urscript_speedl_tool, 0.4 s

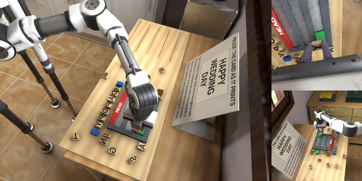R 51 634 264, 0 100 1, 94 1 -34, 29. Base. Camera 710, 6 82 56, 100 -7 0

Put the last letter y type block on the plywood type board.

speedl(in_tool([-0.114, -0.020, 0.024, 0.00, 0.00, 0.00]), a=5)
rq_move(211)
set_base([0.000, 0.000, 0.000])
